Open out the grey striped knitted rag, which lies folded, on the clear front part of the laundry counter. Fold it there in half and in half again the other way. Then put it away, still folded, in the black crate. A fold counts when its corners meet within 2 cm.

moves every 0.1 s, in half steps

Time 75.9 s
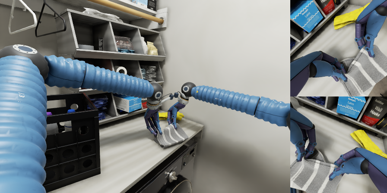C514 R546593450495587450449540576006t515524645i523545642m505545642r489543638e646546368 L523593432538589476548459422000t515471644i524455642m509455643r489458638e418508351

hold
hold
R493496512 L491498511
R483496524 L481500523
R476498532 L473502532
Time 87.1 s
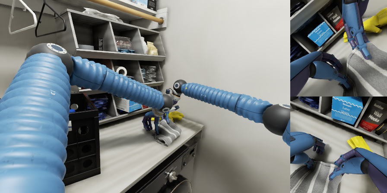C514 R537592463495587450449540576006t515524645i523545642m505545642r489543637e627546373 L517601450507599510560504420052t516495644i522428642m506428641r489428637e433505357

L497496503498500499500t499504499
L497498503495500496500t499500499e505508507
L496500505492500494500t499498500
L496500507488502490500t499497500
L495502509483504489500t499497500
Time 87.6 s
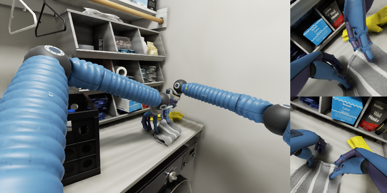C514 R537592463495587450449540576006t515524645i523545642m505545642r489543637e627546373 L517602452513599503559494419050t515493644i522428642m506428642r489428637e431507357

L494502508482504488500t499497500
L495502506486502489500t499497500
L496502505489500491500
L499500502492500494500t499498500
hold
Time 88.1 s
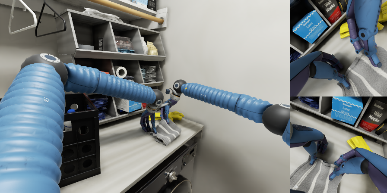C514 R537592463495587450449540576006t515524645i523545642m505545642r489543637e627546373 L515603453522597491557480420047t514490644i522428642m506428642r489428637e428512358

Lt500498500
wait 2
Lt500499500m500501500
L504498495500502500500t500496500i501504500m500504500r500504500
L505498494498502499500t500495500i501505500m500505500r500505500
L505498494497500497500t500495500i500505500m500505500r500505500
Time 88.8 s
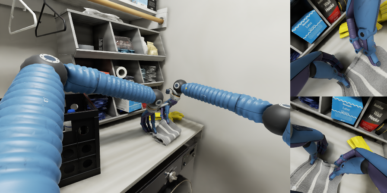C514 R537592463495587450449540576006t515524645i523545642m505545642r489543637e627546373 L516603453522597490556479420040t515486644i523431642m506432642r489431637e427513358

L505498494495500496500t500495500i500505500m500505500r500505500
L505498494495500496500t500495500i500505500m500505500r500505500
L505498494493502496500t500495500i500505500m500505500r500505500
L505498494493502496500t500495500i500505500m500505500r500505500
L505498494492502494500t500495500i500505500m500505500r500505500
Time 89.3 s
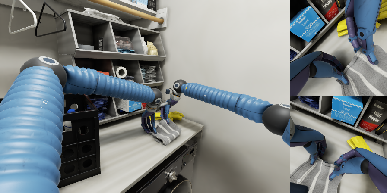C514 R537592463495587450449540576006t515524645i523545642m505545642r489543637e627546373 L517603451525596485555473420026t515480644i523438642m506439642r489438637e426515359

L505496494494500495500t500495500i500505500m500505500r500505500
L505496494495500496500t500495500i500505500m500505500r500505500
L505496494497500497500t500495500i500506500m500505500r500505500
L505496494t500495500i500506500m500506500r500505500
L506496492502500501500t500495500i500506500m500506500r500505500e512498505
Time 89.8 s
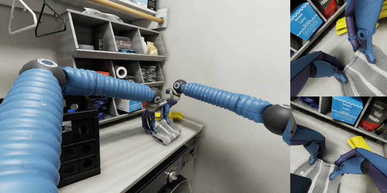C514 R537592463495587450449540576006t515524645i523545642m505545642r489543637e627546373 L518602450529594481553468422013t515474644i524446643m506447643r489447637e426516359

L505496491505500504500t500495500i499507500m500506500r500505500
L505496491505500504500i499507499m500506499r500505500
L505496494505500504500t500495499i500507499m500506499r500505500
Lt500499500i500506499m500506499r500505500
Li499502499m500502499r500505500
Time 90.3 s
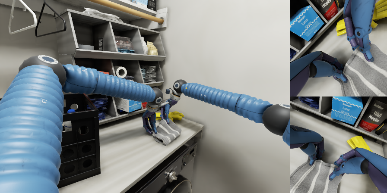C514 R537592463495587450449540576006t515524645i523545642m505545642r489543637e627546373 L518602449526595484554472421005t514473644i524454643m506453643r489455638e426514358

Lt501483499i497508495m499506496
Lt503466496i495515492m499509494
Lt504455492i494520489m499512493
hold
hold
